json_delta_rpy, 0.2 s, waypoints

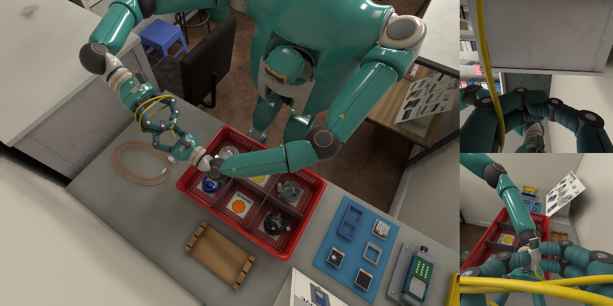R 513 -141 1112, 2 88 -47, 96 11 25, 9, tips 0 -15 128, 12 11 131, -12 11 131. L 509 -242 1010, 0 -99 14, 100 0 1, 0, tips 0 -1 125, 12 4 128, -12 4 128. Base. Camera 707 174 1620, -37 -26 -89, -56 83 -1

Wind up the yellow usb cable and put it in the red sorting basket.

{"right": {"position": {"x": -2.6, "y": 0.0, "z": 0.4}, "rotation": {"roll": 0.3, "pitch": 0.9, "yaw": 0.4}, "grip": 0.00, "thumb": {"thumb_x": 0.0, "thumb_y": 2.3, "thumb_z": -1.0}, "index": {"index_x": 0.0, "index_y": -2.7, "index_z": -1.7}, "middle": {"middle_x": 0.0, "middle_y": -2.9, "middle_z": -1.5}}, "left": {"position": {"x": 0.1, "y": 0.1, "z": -0.1}, "thumb": {"thumb_x": 0.0, "thumb_y": -12.2, "thumb_z": -9.8}, "index": {"index_x": 0.0, "index_y": 10.8, "index_z": -8.0}, "middle": {"middle_x": 0.0, "middle_y": 11.0, "middle_z": -8.3}}, "base": {"forward": -0.1, "left": -0.1, "turn_left": 0.0}}
